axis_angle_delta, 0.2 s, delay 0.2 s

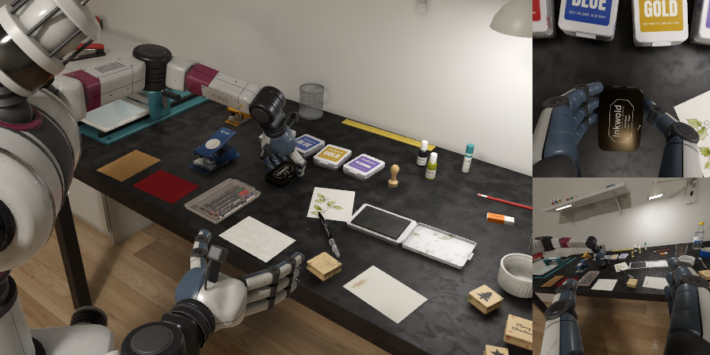R 560 -231 272, 50 86 -7, 86 -51 -10, 126, tips 0 -75 145, 23 74 147, 0 74 147, -23 74 147. L 718 434 27, 28 27 -92, 69 -72 -1, 59, tips 0 39 145, 23 -34 146, 0 -38 146, -23 -38 146. Camera 522 -868 795, 9 85 -52, 99 -10 0

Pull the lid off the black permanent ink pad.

right position: 0.0 0.0 0.0; rotation: -0.46 -0.79 -0.40 0.1
left position: -0.1 0.0 0.1; rotation: 0.68 -0.74 -0.01 17.1; gripper: 4.4; thumb: 0.0 -1.8 -0.3; index: 0.0 0.7 -0.1; middle: 0.0 1.1 -0.1; ring: 0.0 1.1 -0.1
